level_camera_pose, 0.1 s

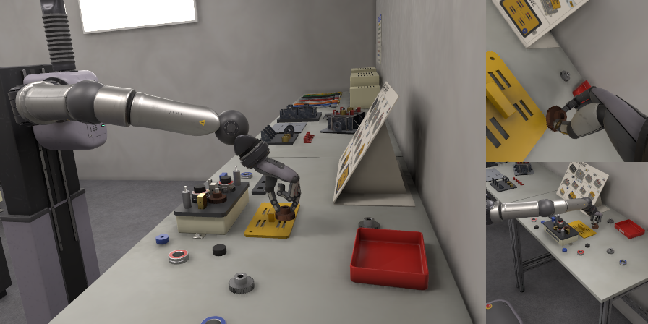R 64 313 797, 0 100 0, 99 0 -15, 8, tips 13 26 104, 13 55 105, 6 37 52, -8 36 47. Base. Camera 380, -2 25 97, 100 8 0
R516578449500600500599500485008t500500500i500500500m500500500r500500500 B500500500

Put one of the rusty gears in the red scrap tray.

R515578449500600500599500485000t500509497i501490497 B507498500
